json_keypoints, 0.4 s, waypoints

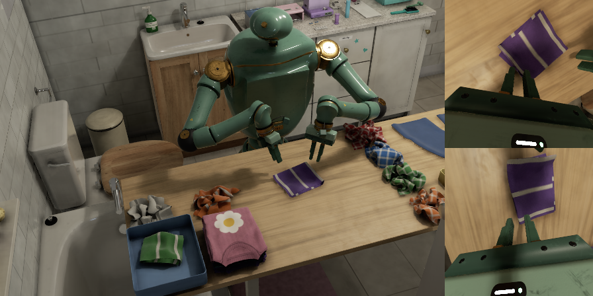R 419 -97 83, 26 24 -93, 93 18 31, 23. L 466 43 85, 18 -27 -95, -66 -75 9, 18. Base. Camera 1736 -584 1243, -77 16 -62, 26 96 -7
{"right": {"points": [387.5, -125.9, 194.7, 398.4, -100.9, 75.8, 439.0, -93.0, 89.2]}, "left": {"points": [444.6, 75.2, 198.3, 453.1, 28.9, 86.2, 478.3, 57.4, 82.9]}, "base": [0.0, 0.0, 0.000]}

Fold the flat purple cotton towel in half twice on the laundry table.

{"right": {"points": [387.3, -125.6, 194.8, 398.2, -100.7, 75.9, 438.9, -92.8, 89.3]}, "left": {"points": [479.5, 90.4, 184.1, 491.5, 35.8, 76.3, 501.1, 71.3, 66.1]}, "base": [0.1, 0.0, 0.000]}
